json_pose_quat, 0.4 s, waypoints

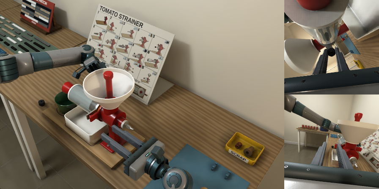R 487 -54 218, 0 100 -1, 100 0 0, 35. L 654 120 173, -34 -93 -16, 41 0 -91, 25. Base. Camera 93 -508 888, 58 49 -65, 65 -76 2
{"right": {"position": [0.487, -0.054, 0.218], "rotation": [0.498, -0.503, -0.500, -0.499], "gripper": 0.035}, "left": {"position": [0.654, 0.120, 0.173], "rotation": [0.012, 0.278, 0.707, -0.650], "gripper": 0.025}, "base": [0.000, 0.000, 0.000]}

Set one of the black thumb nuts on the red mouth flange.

{"left": {"position": [0.655, 0.112, 0.172], "gripper": 0.000}}
